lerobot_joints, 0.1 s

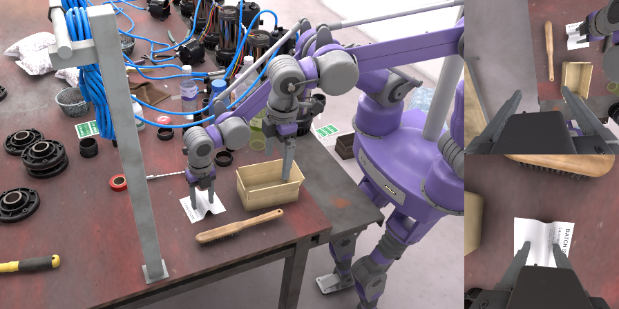R joints -5 52 119 0 85 -90, 617 -120 13, 0 0 -100, 100 8 0, 45. L joints -13 13 93 -1 85 13, 477 66 290, 0 0 -100, 0 -100 0, 80. Torso joints 319. Camera 853 718 972, -28 -70 -66, -93 37 0
{"right_j1.pos": -5.0, "right_j2.pos": 52.2, "right_j3.pos": 119.1, "right_j4.pos": -0.5, "right_j5.pos": 84.7, "right_j6.pos": -89.6, "right_grip.pos": 56, "left_j1.pos": -13.0, "left_j2.pos": 12.7, "left_j3.pos": 92.8, "left_j4.pos": -1.3, "left_j5.pos": 84.6, "left_j6.pos": 13.0, "left_grip.pos": 100, "t1.pos": 318.8}

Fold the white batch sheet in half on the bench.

{"right_j1.pos": -5.0, "right_j2.pos": 52.5, "right_j3.pos": 119.2, "right_j4.pos": -0.5, "right_j5.pos": 84.7, "right_j6.pos": -89.6, "right_grip.pos": 43, "left_j1.pos": -13.0, "left_j2.pos": 12.8, "left_j3.pos": 92.8, "left_j4.pos": -1.3, "left_j5.pos": 84.6, "left_j6.pos": 13.0, "left_grip.pos": 100, "t1.pos": 318.7}
